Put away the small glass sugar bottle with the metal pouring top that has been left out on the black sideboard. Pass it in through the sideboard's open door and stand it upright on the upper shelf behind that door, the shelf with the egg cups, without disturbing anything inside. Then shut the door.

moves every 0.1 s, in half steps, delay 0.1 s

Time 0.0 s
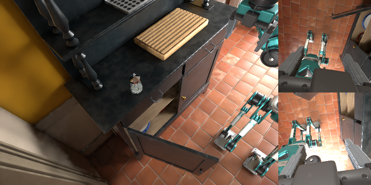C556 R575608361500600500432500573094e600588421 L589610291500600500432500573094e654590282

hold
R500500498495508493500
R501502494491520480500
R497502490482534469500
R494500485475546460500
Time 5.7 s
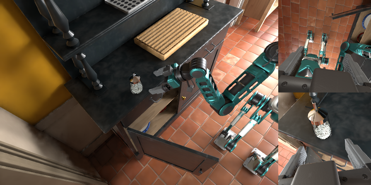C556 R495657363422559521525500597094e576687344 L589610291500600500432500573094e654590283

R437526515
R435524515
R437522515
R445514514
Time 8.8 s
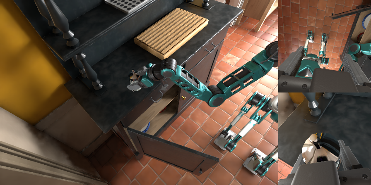C556 R470660369422559521525500597063e565677352 L589610291500600500432500573094e654590283

hold
hold
Re497506520
Re493510533
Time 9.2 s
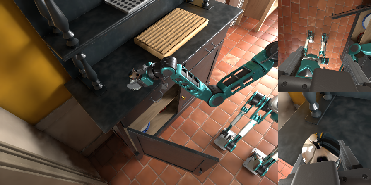C556 R470657369422559520525500597063e565677352 L589610291500600500432500573094e654590283

R503498496e493510531
R519498479
R540496461e520516473
R559494444
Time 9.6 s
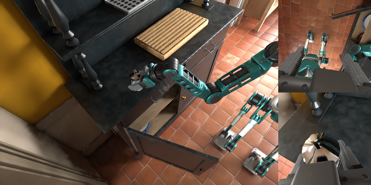C556 R472658367422559521525500597063e565679357 L589610291500600500432500573094e654590283

R570494433
R575502430500502500500
R577512430
R571536440
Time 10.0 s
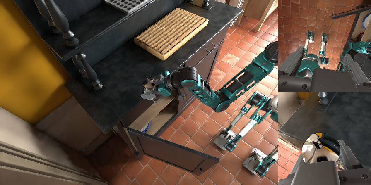C556 R488657352422558521526500597063e572684348 L589610291500600500432500573094e654590282

R563560453
R550584473
R538596491
R523602505
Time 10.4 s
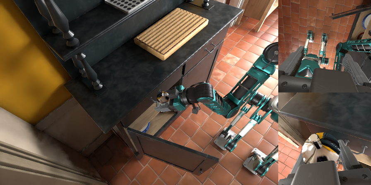C556 R501672343422558521526500597063e585696345 L589610291500600500432500573094e654590282

R514606514
R509606520
R507606519
R507604519
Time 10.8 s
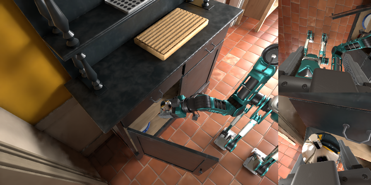C556 R504696346422559521526500597063e599709352 L589610291500600500432500573094e654590282

R507604519e549530541
R507602519
R505602521
R507604521
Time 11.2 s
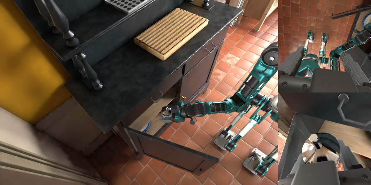C556 R505719351422559521526500597063e611716361 L589610291500600500432500573094e654590282

R511602524
R508596531
R500590540
R493586551
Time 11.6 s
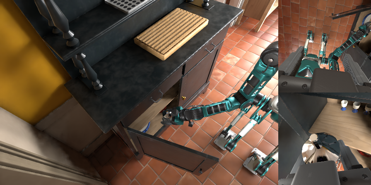C556 R506741357422558521526500597063e618719367 L589610291500600500432500573094e654590282

R487580559e496504544
R484568566
R484558570
R481552576
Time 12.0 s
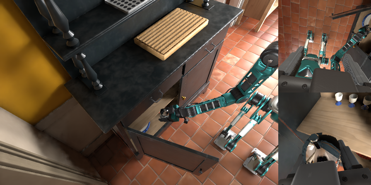C556 R503758371422558521526500597063e618719376 L589610291500600500432500573094e654590282

R476546581
R474540583
R474536583
R476536583
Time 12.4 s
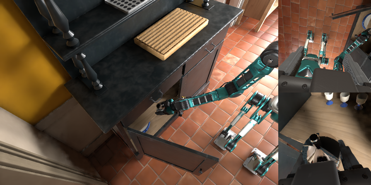C556 R498768388422558521526500597063e612718385 L589610291500600500432500573094e654590283

R476536583
R473536575500502500500
R467536562
R468530542
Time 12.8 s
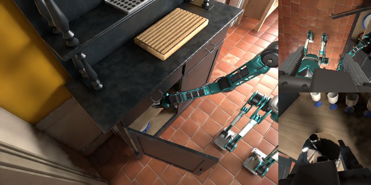C556 R491777406422558521526500596062e603714392 L589610291500600500432500573094e654590282

R473520520
R483510506
hold
hold
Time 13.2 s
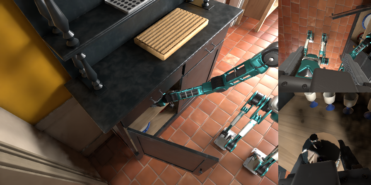C556 R486781410422558521527500596062e591709390 L589610291500600500432500573094e654590283

hold
R500502498
R500506500
R500506500
R500506500
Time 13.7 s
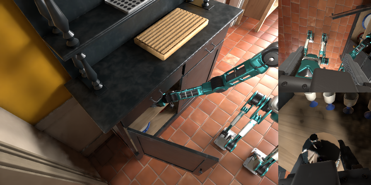C556 R487782410422559522527500596062e591709390 L589610291500600500432500573094e654590283

R500508500
R500508500
R500510498
R500500500
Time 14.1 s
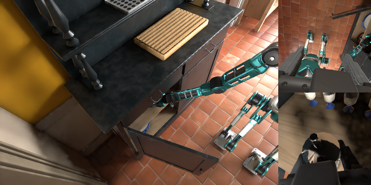C556 R486783410422558522527500596062e588708388 L589610291500600500432500573094e654590283

R502500498
hold
hold
hold
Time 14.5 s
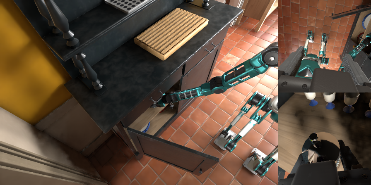C556 R486783410422558522527500596062e589708388 L589610291500600500432500573094e654590283

hold
R500500500500500500524
R500500498
hold
hold
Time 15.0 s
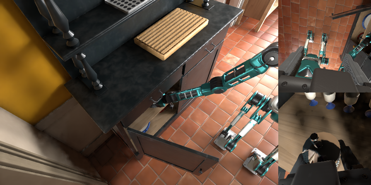C556 R486783410422558521527500596068e589708388 L589610291500600500432500573094e654590283

hold
hold
R504500501
R525494495
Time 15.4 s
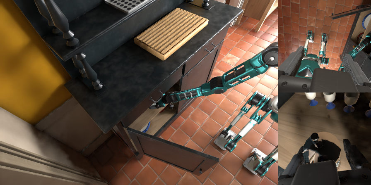C556 R486783410422558522527500596086e589708388 L589610291500600500432500573094e654590283

R549490485
R566490477
R569488482500498500503
R572488480
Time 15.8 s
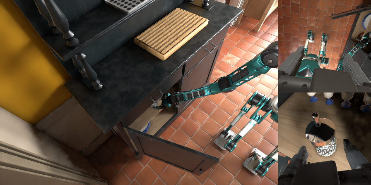C556 R498781407422559521526500596086e604715392 L589610291500600500432500573094e654590283

R567486471500500498494
R550478451499500494494
R530466432497498490500
R510452417496498487494
